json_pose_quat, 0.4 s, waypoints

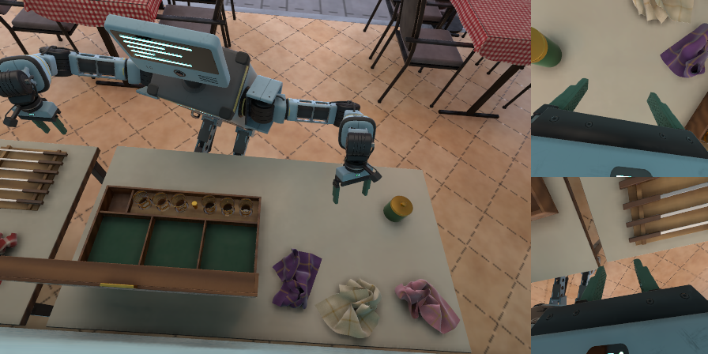R 492 -391 204, 0 0 -100, 29 -96 0, 50. L 329 669 164, 33 25 -91, 61 -79 1, 105. Base. Camera 855 486 1022, -49 -12 -86, -34 94 6
{"right": {"position": [0.492, -0.391, 0.204], "rotation": [0.001, -0.989, -0.148, 0.001], "gripper": 0.050}, "left": {"position": [0.329, 0.669, 0.164], "rotation": [0.066, -0.924, -0.317, -0.202], "gripper": 0.105}, "base": [0.000, 0.000, 0.000]}

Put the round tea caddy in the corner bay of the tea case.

{"right": {"position": [0.492, -0.392, 0.203], "rotation": [0.001, -0.989, -0.148, 0.002]}, "left": {"position": [0.268, 0.822, 0.160], "rotation": [0.103, -0.866, -0.451, -0.190]}}
